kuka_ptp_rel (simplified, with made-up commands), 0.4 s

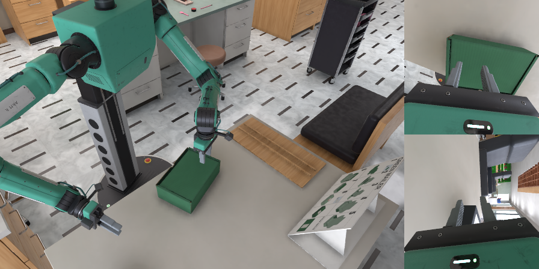R joints 18 88 -88 112 -77 -56 63, 400 -511 106, 96 5 -28, 28 1 96, 35. L joints 49 -1 -63 84 44 -106 66, 528 -105 144, 0 0 -100, -3 -100 0, 40. Torso joints 770. Base. Camera 873 -799 1014, -33 64 -69, 88 47 1

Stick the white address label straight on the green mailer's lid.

R: PTP_REL {A1 -2.35, A2 2.40, A3 0.56, A4 -23.26, A5 -27.22, A6 -1.76, A7 33.61}
R: GRIP(30.0)
L: PTP_REL {A1 -0.01, A2 0.05, A3 0.03, A4 0.03, A5 0.02, A6 0.01, A7 -0.03}
